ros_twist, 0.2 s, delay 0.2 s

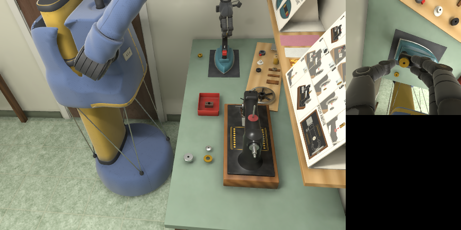R 593 296 941, 0 0 -100, 33 -94 0, 38, tips 0 -31 177, 15 29 178, -15 29 178. Base. Camera 702 -1211 1801, -21 68 -70, 97 21 -9

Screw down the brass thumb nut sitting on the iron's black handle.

twist: {linear: {x: 0.000, y: -0.002, z: -0.002}, angular: {x: 0.00, y: 0.00, z: 1.56}}
gripper: {position: 0.038}
thumb: {thumb_x: 0.000, thumb_y: 0.000, thumb_z: 0.000}
index: {index_x: 0.000, index_y: 0.000, index_z: 0.000}
middle: {middle_x: 0.000, middle_y: 0.000, middle_z: 0.000}
cmd_vel: {linear: {x: 0.000, y: 0.000}, angular: {z: 0.00}}
